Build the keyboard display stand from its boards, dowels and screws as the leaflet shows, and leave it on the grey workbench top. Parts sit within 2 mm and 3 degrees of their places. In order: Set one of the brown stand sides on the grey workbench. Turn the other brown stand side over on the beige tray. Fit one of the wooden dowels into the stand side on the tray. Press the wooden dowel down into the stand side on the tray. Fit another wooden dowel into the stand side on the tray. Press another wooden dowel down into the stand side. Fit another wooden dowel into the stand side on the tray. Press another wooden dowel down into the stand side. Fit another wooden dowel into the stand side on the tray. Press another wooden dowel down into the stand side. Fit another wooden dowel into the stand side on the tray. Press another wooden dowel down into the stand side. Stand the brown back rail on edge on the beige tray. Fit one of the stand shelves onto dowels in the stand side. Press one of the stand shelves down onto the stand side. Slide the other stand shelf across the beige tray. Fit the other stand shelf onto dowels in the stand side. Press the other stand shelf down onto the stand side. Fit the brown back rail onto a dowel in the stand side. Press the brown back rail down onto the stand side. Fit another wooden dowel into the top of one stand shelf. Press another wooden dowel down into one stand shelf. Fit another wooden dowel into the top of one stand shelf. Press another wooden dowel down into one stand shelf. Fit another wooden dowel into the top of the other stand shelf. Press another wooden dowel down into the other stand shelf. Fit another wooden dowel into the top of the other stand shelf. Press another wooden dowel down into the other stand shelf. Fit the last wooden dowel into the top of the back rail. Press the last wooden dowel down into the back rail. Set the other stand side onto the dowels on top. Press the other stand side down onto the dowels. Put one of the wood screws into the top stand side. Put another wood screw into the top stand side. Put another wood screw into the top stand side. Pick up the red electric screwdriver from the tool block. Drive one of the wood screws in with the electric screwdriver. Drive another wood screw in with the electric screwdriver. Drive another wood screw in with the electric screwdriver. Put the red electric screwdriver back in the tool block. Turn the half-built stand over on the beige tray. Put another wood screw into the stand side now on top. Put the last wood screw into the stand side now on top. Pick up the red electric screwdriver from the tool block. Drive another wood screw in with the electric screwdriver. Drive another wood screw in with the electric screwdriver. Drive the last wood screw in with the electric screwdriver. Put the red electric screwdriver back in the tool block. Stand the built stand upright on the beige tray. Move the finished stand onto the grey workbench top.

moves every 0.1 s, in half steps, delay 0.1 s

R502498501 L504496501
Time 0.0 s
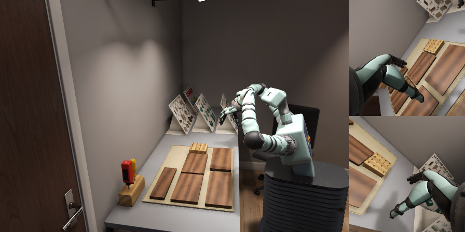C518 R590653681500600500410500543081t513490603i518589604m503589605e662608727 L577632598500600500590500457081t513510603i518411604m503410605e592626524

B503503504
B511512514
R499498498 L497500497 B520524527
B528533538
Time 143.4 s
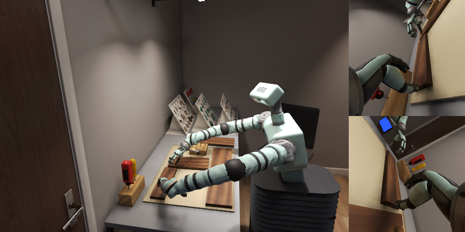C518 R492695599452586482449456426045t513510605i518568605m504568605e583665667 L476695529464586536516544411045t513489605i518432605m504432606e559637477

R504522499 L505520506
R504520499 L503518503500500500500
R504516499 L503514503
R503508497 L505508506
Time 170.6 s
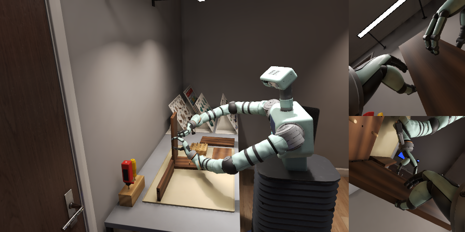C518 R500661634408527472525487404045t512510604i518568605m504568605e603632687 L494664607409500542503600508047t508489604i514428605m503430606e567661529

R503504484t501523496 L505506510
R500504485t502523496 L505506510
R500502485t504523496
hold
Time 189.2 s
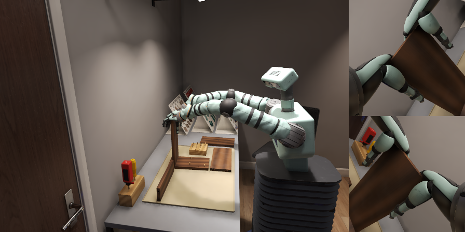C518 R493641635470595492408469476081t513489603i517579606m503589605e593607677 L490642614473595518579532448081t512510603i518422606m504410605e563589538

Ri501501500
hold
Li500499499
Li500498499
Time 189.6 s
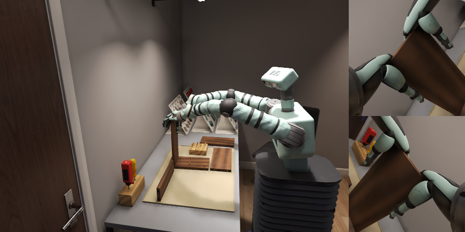C518 R493641635470595492408469476081t513489603i517580606m503589605e593608677 L490642614474595518579532448081t512510603i517423607m504410605e563589538

Li501497499
Ri500501500
Li501498500
Li500499500
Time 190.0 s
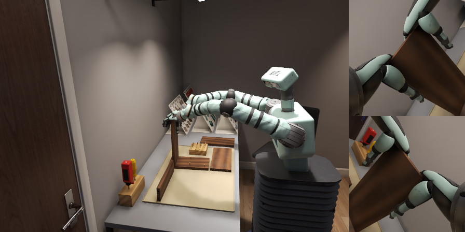C518 R493641635470595492408469476081t513489603i517581606m503589605e593608677 L490642614474595518579532448081t512510603i518420606m504410605e563589538

hold
Li500501500
hold
Ri500501499
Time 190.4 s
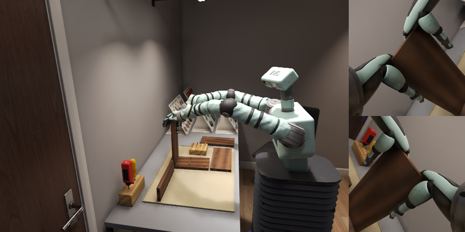C518 R493641635470595492408469476081t513489603i517581606m503589605e593608677 L490642614474595518579532448081t512510603i518420606m504410605e563589538

hold
Li500501500
hold
R498502501
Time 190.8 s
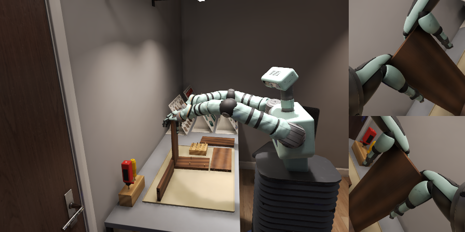C518 R493641635470595492408469476081t513489603i518582605m503589605e593608677 L490642614474595518579532448081t512510603i518421606m504410605e563589538

Ri500499501
Ri500498501
R496502499i500497501 Li500501500
hold
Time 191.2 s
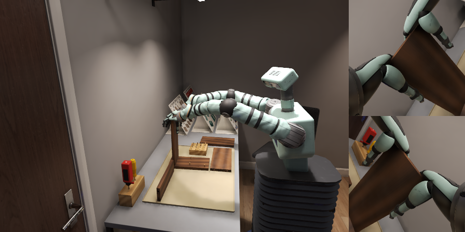C518 R494641635470595493408469476081t513489603i517580606m503589605e593607677 L490642614474595518579532448081t512510603i518421606m504410605e563589538

Ri500498500 Li499501501
hold
hold
Li500501500
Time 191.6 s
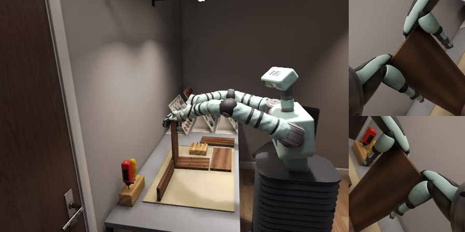C518 R493641635470595492408469476081t513489603i517579606m503589605e593608677 L490642614474595518579532448081t512510603i517422607m504410605e563589538

Ri500501500 Li500500499
Li501499499
Li501497499
hold
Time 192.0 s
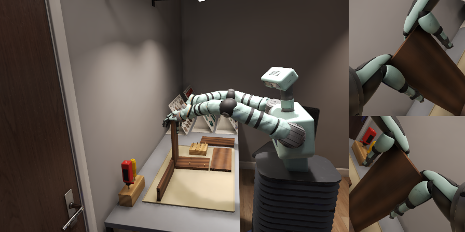C518 R493641635470595492408469476081t513489603i517580606m503589605e593608677 L490642614474595518579532448081t512510603i517422606m504410605e563589538

Ri500499500 Li500499500
hold
Li500501501
L494530498
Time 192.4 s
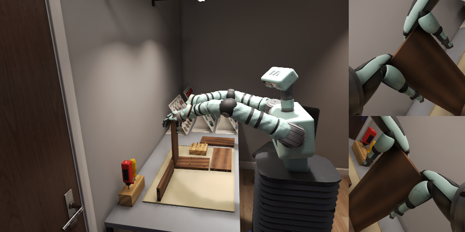C518 R493641635470595492408469476081t513489603i517579606m503589605e593608677 L490642614474595518579532448081t512510603i517420606m504410605e563589538

Li500502500
Li500501500
hold
Li500499500
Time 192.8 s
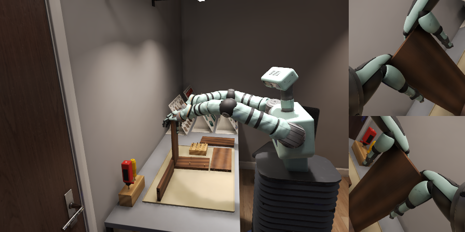C518 R493641635470595492408469476081t513489603i517579606m503589605e593608677 L490642614474595518579532448081t512510603i517421606m504410605e563589538

hold
hold
hold
Li500499500
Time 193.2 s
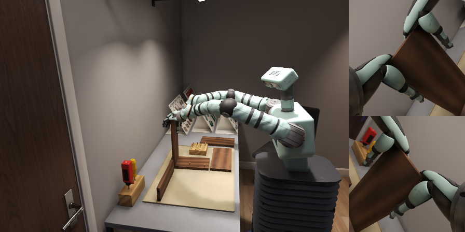C518 R493641635470595492408469476081t513489603i517579606m503589605e593608677 L490642614474595518579532448081t512510603i517421606m504410605e563589538

hold
hold
hold
hold
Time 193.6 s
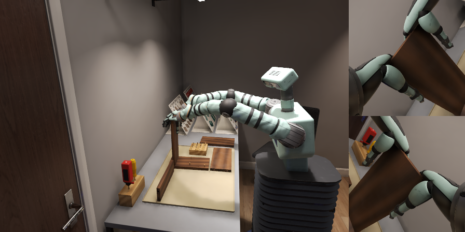C518 R493642635470595492408469476081t513489603i517579606m503589605e593608677 L489642614474595518579532448081t512510603i518420606m504410605e563589538

Li500499499
hold
hold
hold
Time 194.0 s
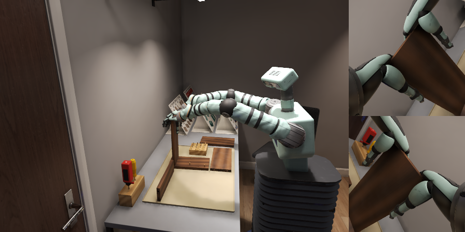C518 R493642635470595492408469476081t513489603i517579606m503589605e593608677 L490642614474595518579532448081t512510603i518419606m504410605e563589538

Li500501500
Ri499499500 Li500501501
Li500502501
Li499502501
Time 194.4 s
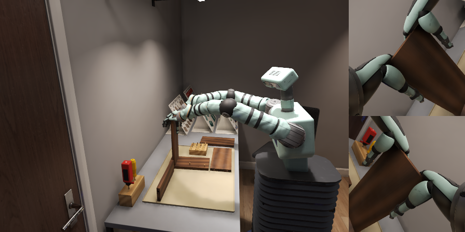C518 R493642635470595492408469476081t513489603i517578606m503589605e593608677 L489642614474595518579532448081t512510603i518419606m504410605e563589538

Li500502500
Ri501500500
hold
hold
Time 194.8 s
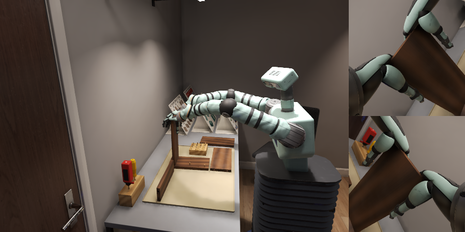C518 R493642635470595492408469476081t513489603i517578606m503589605e593608677 L489642614474595518579532448081t512510603i517422606m504410605e563589538

hold
hold
hold
hold
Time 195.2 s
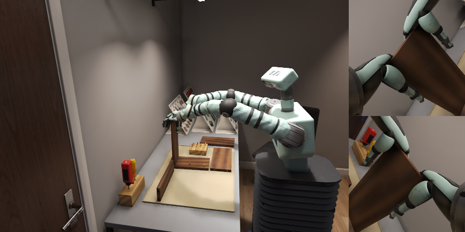C518 R493642635470595492408469476081t513489603i517578606m503589605e593608677 L489642614474595518579532448081t512510603i517421606m504410605e563589538

Li500501500
Ri500499501
hold
hold
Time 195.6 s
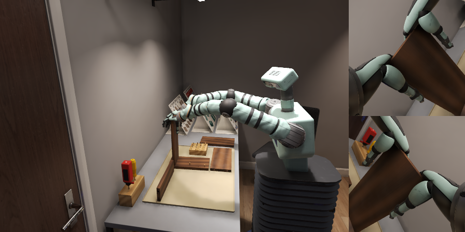C518 R493642635470595492408469476081t513489603i517578607m503589605e593608677 L489642614474595518579532448081t512510603i517422606m504410605e563589538

hold
Ri500501499
Ri500502499
R496504501i500503499 Li499501501
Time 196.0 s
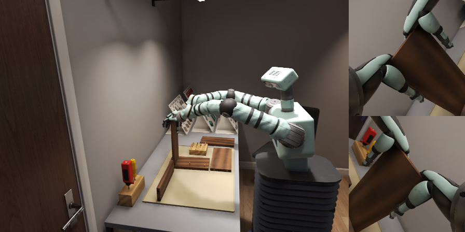C518 R493642635470595492408469476081t513489603i517577607m503589605e593608677 L489642614474595518579532448081t512510603i517422606m504410605e563589538

R496510501i500503499e501500498 L496530501
R494514500e497500495
R494520500i500501500
R494524500500502500500 L494532500i501499500
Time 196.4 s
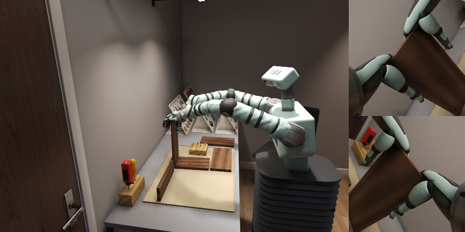C518 R493642635469595492408468476081t513489603i518581606m503589605e593607676 L490642614474595518579532448081t512510603i516423607m504410605e563589538

R491530502i500499501 Li501498499
R489532503 Li501497499
Ri500498500
Ri500499500 Li500498499
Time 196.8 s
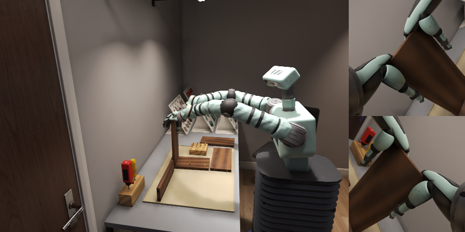C518 R493642635468595492408467477081t513489603i517580606m503589605e593608676 L490642614474595517579531448081t512510603i517420606m504410605e563589538

Li500499500
Ri500501500
hold
Li500501500
hold
Li500501500
Ri500501500 Li500501500
hold
Li500501500
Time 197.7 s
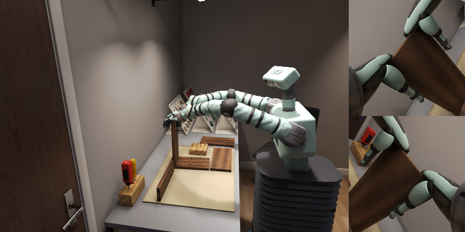C518 R493642634469595492408468477081t513489603i517581606m503589605e593608676 L490642614474595518579531448081t512510603i517420606m504410605e563589538

Li500501501
Li500502501
R491532504
Ri500501499
R489532503 Li501500500
hold
Li500498499
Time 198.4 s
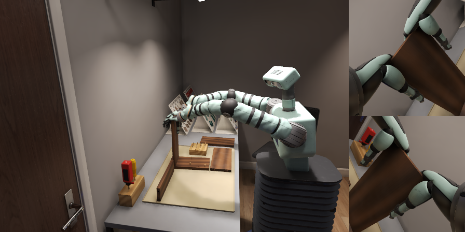C518 R493642635469595492408468477081t513489603i518582605m503589605e593608676 L490642614474595518579532448081t512510603i518421606m504410605e563589538

hold
Ri499499501 Li500498499
Ri499498501
Ri500497501
Li500501500
hold
Li499502501
Li499502501
hold
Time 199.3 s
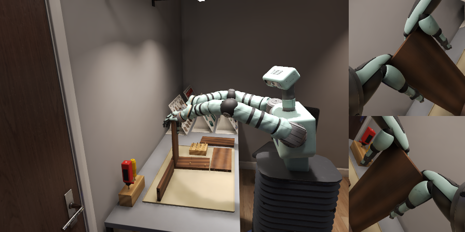C518 R493642634469595492408468477081t513489603i517579606m503589605e593608676 L490642614474595518579532448081t512510603i517420606m504410605e563589538

Ri500501500 Li500502500
Li500501500
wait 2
Ri500501499
Li501500500
Ri500502499 Li501499500
Ri500501500
hold
Ri500505500
Ri500506499
Ri501506498
Ri501504498 Li499499500
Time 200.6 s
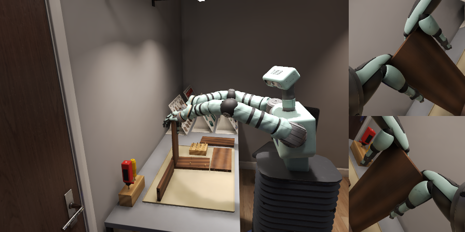C518 R493642634469595492408468477081t513489603i517587605m503589605e593608676 L490642614473595518579532448081t512510603i518421606m504410605e563589538

hold
R491532504i500501500
R491534504 L489534503
R491534504
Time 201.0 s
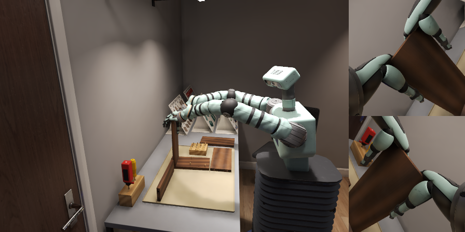C518 R493642634469595492408468477081t513489603i518590603m503589605e593608676 L490642614473595518579532448081t512510603i517420606m504410605e563589538

L491534504
R491534504 L491536504i501499500
R491536504i499499500
R491536504
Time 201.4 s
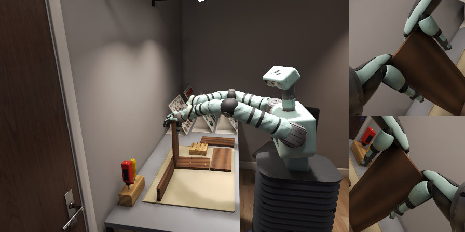C518 R494642634469595492408468477081t513489603i518589604m503589605e593608676 L491642614474595518579532448081t512510603i518419606m504410605e563589538

R491536504 L489538503
R491536504
Li500500499
Li500499499
Ri501500500
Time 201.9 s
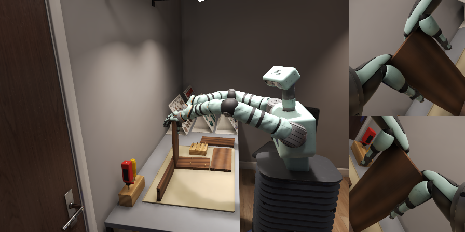C518 R494642634469595492408468477081t513489603i517589604m503589605e593608677 L491642614474595518579532448081t512510603i518419606m504410605e563589538

hold
Ri501499500 Li499501500
Ri500498500 Li499502501
Ri500497501
Ri500497501 Li500503501
Ri500496501
Ri499496501
Ri499496501
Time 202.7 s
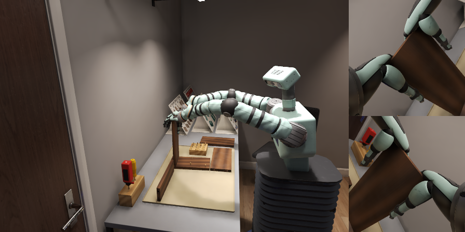C518 R494642634469595492408468477081t513489603i518583605m503589605e593608677 L491642614474595518579532448081t512510603i517421606m504410605e563589538

hold
Ri500497501 Li501500500
hold
Li500499500
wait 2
Ri500501500 Li500499500
Ri500501499
Ri500502499
hold
Li500499499
hold
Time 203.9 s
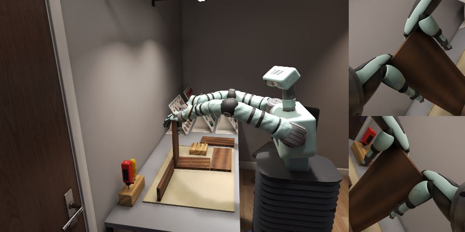C518 R494642634469595492408468477081t513489603i517581606m503589605e593608677 L491642614473595518579532448081t512510603i517419606m504410605e563589538

Ri500499500
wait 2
Ri500499501 Li500501500
Ri500499501 Li500502501
Ri500498501 Li500502501
R489530503 L489530503i500503501
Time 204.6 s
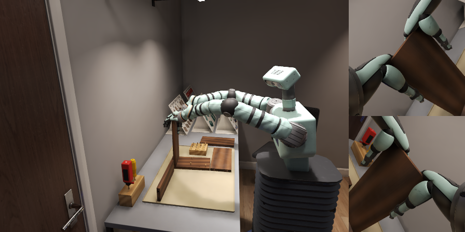C518 R494642634469595492408468477081t513489603i517580606m503589605e593608677 L491642614473595518579532448081t512510603i517419606m504410605e563589538

R493510502 L493510502
R497486503501498498500i500501500 L496488501
R500462500i501504499 L500464500500498500500
R509438496i501508498 L509438498i500494499
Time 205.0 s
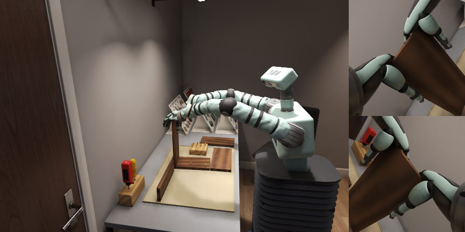C518 R492639635471595492408469476081t513489603i517580607m503589605e594605677 L489639614475595517580531448081t512510603i517422607m504410605e564586537

R516420494i500509498 L516418494i500490498
R522416496503498505500t500501500i500504499 L513418485503502503500t500498501i500493499m500503500
R537430502503494511500t500507502i500496501m500498500 L497442462508506509500
R552452509504490516500t500503501i500496501m500497500 L488474440513510512500t500496501i500504500m500504500e499482439
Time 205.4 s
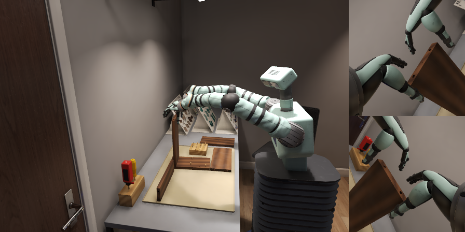C518 R498622635466594493410465474081t513491604i518586605m503589605e598598680 L491623610471594520577535448081t513509604i517413605m504412605e565580530

R566482515506486523500t500504501i500498500m500495500 L503514426518514511500t500496501i500503501m500501500e501484419
R580512517507482525500t500505500i500497500m500495500e574512569 L527546422517518505500t500484503i500509502m500506501
R585538516507480525500m500495500e575526565 L549566433511518497500t500499500i500503500m500504500
R581556515508478523500t500504500i500496500m500495500 L560572444508516494500t500498499m500505500
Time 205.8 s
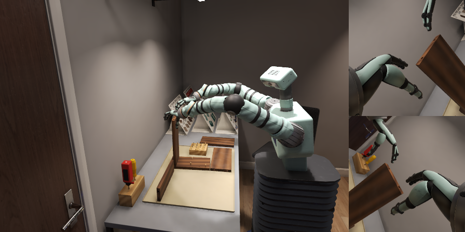C518 R511621639452587493420452463074t513497605i518582606m504584605e610598690 L493628597469589533570545444070t512501606i517420607m504416606e565578514

R577570516507476519500t500504500i500496500m500495500 L563576456507512492500i500499499m500504500
R570578516506478516500t500505500m500495500 L562576466507510490500t500496499i500501499m500505500
R568582516504478514500i500496500m500495500 L564576473506508487500t500498499i500503499m500505500
R566582517505476512500t500511501i500494501 L567574476504504487500t500496500i500503500m500505500
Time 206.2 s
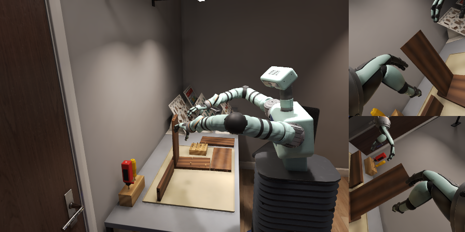C518 R527636642440579488436444448063t513502605i518577606m504578605e626607702 L507644588477589540567544441065t513499605i517421606m504422605e562593494

R563582518504476509500t499500500i500501500m500499500 L570574481502500486500t500496500i500505500m500504500
R561584518504476507500t500503500i500498500m500495500 L570574483500498485500t501487500i500509500m500504499e498552477
R561584520505476506500i500499499 L570574487500496485500t500499500i501500500m500501500e498548485
R560582522503476505500i500495500m500495500 L571570491499492483500t500498500i500502500m500503500
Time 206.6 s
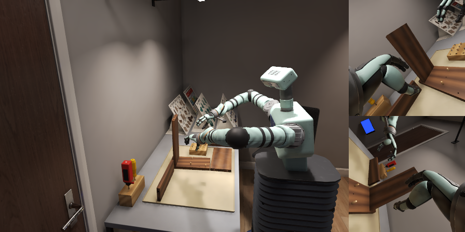C518 R540654646437575480450441436056t513506605i518575606m504574605e639616706 L522661584486590541572538442051t513492605i517429605m504427605e563605485

R562580524503476503500t500503500i500497500m500496500 L572568496497488482500t500491499i500507500m500505500
R564580525504474501500i500496500m500497500 L575570501497484482500t500501500i500500499m500501500
R564576529505472497500t500504500 L576568503495480480500t500501500i500500499m499500500
R566572530507472496500t501521496i500487498m500493498 L573562507493476479500i500498500e484550533
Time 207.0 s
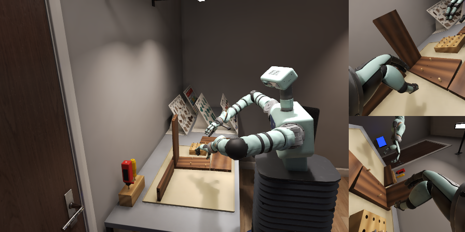C518 R554671652440574471465442426048t513509605i518570606m504569605e646618708 L539677584494592538582526449047t513489605i518430605m504430605e562617484

R568568532508470494500t500501500i500499500m500499500 L570556510493472481500e482548547
R569564536507468490500t500498500i500501500 L565550513490472483500e484548556
R568556538510468486500t499491501m500503501 L559544513490472483500e487544561
R568546538511468484500i500502500 L554538514490472483500
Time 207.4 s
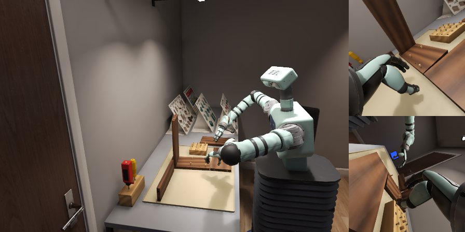C518 R568685659451579462480448417041t513514605i518567605m504567605e648618708 L554689586500595532594511467050t513492605i518430605m503429605e558628493

R566536538511470484500 L549532516488470484500
R557526533511474484500 L540524514489474487500
R532514520507484490500 L521512506493486494500
L506502500
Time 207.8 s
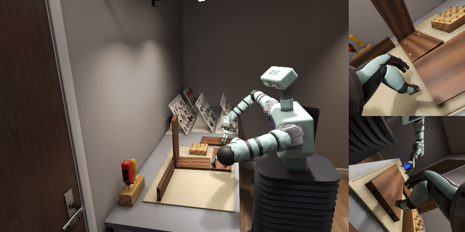C518 R581693668467586460493456411044t512511605i518568605m504568605e649617708 L563696590505597526599498487050t513492605i518430605m503429605e556637508

hold
hold
hold
hold
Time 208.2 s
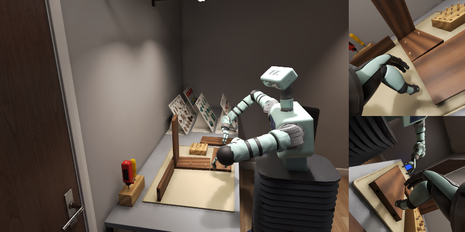C518 R581693667468586460493456410044t512511605i518568605m504568605e649617708 L563696589505597525599498487050t513492605i518430605m503429605e556637508

L500500500
hold
hold
R502512494 L504512499501500498500
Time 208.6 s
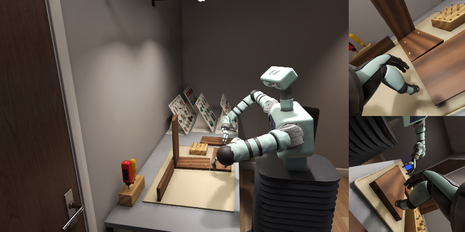C518 R582693668468586460493456410044t512511605i518568605m504568605e649617708 L563697590505597525599499487050t513492605i518430605m503429605e556637508

R500526492 L506524502
R498526491 L505526504
R499522496 L504522501
R501520496 L502520499
